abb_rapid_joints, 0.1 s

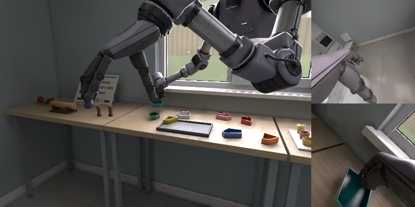R joints -10 44 67 10 -72 111, 250 -717 75, 0 -1 -100, -39 -92 1, 0, tips 15 40 124, 21 54 125, 5 53 125, -12 42 56, -28 40 51. L joints 30 27 96 27 -89 3, 593 425 352, 0 0 -100, -100 0 0, 96, tips 15 12 123, 26 -105 124, 5 -106 125, -16 -106 122, -40 -102 103. Torso joints 677. Base. Camera 614 804 429, -21 -95 -23, -98 22 -1
T_ROB_R: MoveAbsJ [-10.3,43.5,67.1,9.7,-72.4,110.7], vmax, fine, tool0;
T_ROB_R: g_MoveTo 0.0;
T_ROB_R: Set_thumb [15.0,40.1,123.9];
T_ROB_R: Set_index [21.0,53.8,125.4];
T_ROB_R: Set_middle [5.0,52.6,124.8];
T_ROB_R: Set_ring [-11.7,42.0,55.9];
T_ROB_R: Set_little [-27.6,39.6,50.9];
T_ROB_L: MoveAbsJ [29.7,27.1,96.5,26.9,-88.5,3.0], vmax, fine, tool0;
T_ROB_L: g_MoveTo 96.0;
T_ROB_L: Set_thumb [15.0,12.0,123.1];
T_ROB_L: Set_index [25.9,-105.4,124.4];
T_ROB_L: Set_middle [5.0,-106.2,125.3];
T_ROB_L: Set_ring [-16.1,-106.3,121.7];
T_ROB_L: Set_little [-39.7,-102.0,103.2];
Set_torso [676.7];
Set_base [0.0,0.0,0.0];

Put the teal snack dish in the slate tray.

T_ROB_R: MoveAbsJ [-17.4,45.5,77.0,10.1,-71.8,109.8], vmax, fine, tool0;
T_ROB_R: Set_thumb [18.3,65.7,111.6];
T_ROB_R: Set_index [20.1,40.2,119.0];
T_ROB_R: Set_middle [5.0,40.4,118.0];
T_ROB_R: Set_ring [-11.5,41.6,56.6];
T_ROB_R: Set_little [-27.3,39.3,51.6];
T_ROB_L: MoveAbsJ [29.7,27.0,96.5,26.8,-88.5,2.9], vmax, fine, tool0;
Set_base [-0.1,0.1,0.0];
